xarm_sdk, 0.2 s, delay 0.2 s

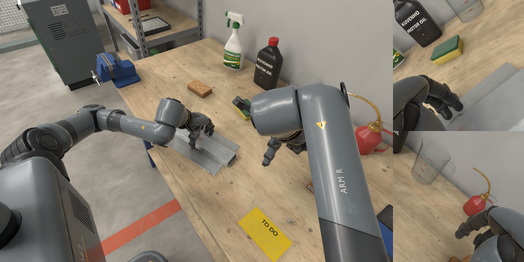R 600 -81 1096, 0 0 -100, 100 1 0, 64, tips 17 -10 123, 28 98 125, 6 44 75, -13 40 68. L 526 190 933, 1 0 -100, -95 -31 0, 72, tips 16 -3 124, 28 -91 125, 6 -91 125, -17 -91 121. Camera 254 -263 1535, 34 60 -73, 85 -53 -4
right.set_servo_cartesian([600.5, -81.3, 1095.9, -180.0, 0.1, 90.7])
right.set_gripper_position(571)
right.move_thumb(16.9, -10.3, 122.7)
right.move_index(28.2, 97.5, 124.7)
right.move_middle(5.6, 43.8, 75.3)
right.move_ring(-13.1, 40.0, 67.6)
left.set_servo_cartesian([526.4, 190.5, 932.6, -179.8, -0.3, -72.1])
left.set_gripper_position(635)
left.move_thumb(16.4, -2.7, 123.6)
left.move_index(27.6, -91.0, 124.7)
left.move_middle(5.6, -90.9, 124.7)
left.move_ring(-16.6, -91.2, 121.3)

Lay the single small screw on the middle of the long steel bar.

right.set_servo_cartesian([594.5, -135.1, 1051.7, -180.0, 0.2, 99.5])
right.set_gripper_position(338)
right.move_thumb(17.0, 7.5, 117.0)
right.move_index(26.3, 75.7, 109.3)
right.move_middle(5.6, 43.5, 75.8)
right.move_ring(-13.0, 40.0, 67.4)
left.set_servo_cartesian([524.8, 219.5, 984.2, -179.8, -0.2, -72.1])
left.set_gripper_position(798)
left.move_thumb(16.5, 6.8, 123.5)
left.move_index(28.6, -99.0, 124.7)
left.move_middle(5.6, -100.5, 124.7)
left.move_ring(-17.3, -99.5, 121.2)
